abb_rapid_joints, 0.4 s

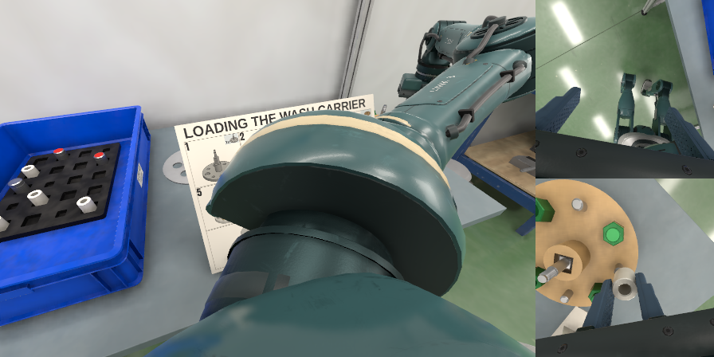R joints 68 131 -98 44 -63 83 1, -141 -777 148, -2 -1 -100, -100 0 2, 28. L joints 158 43 -121 99 138 -103 48, 353 221 407, 0 0 -100, 0 -100 0, 110. Torso joints 319. Base. Head -72 42. Camera 55 -79 473, 23 -71 -67, -95 -31 0
T_ROB_R: MoveAbsJ [68.2,130.8,-98.2,44.4,-63.2,83.1,1.1], vmax, fine, tool0;
T_ROB_R: g_MoveTo 28.5;
T_ROB_L: MoveAbsJ [157.5,42.7,-121.0,98.7,138.1,-103.5,48.3], vmax, fine, tool0;
T_ROB_L: g_MoveTo 110.0;
Set_torso [318.6];
Set_base [0.0,0.0,0.0];
Set_head [-72.0,42.0];

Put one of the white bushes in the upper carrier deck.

T_ROB_R: MoveAbsJ [68.6,130.8,-98.0,44.4,-62.9,83.0,1.1], vmax, fine, tool0;
T_ROB_R: g_MoveTo 0.1;
Set_head [-71.9,42.0];
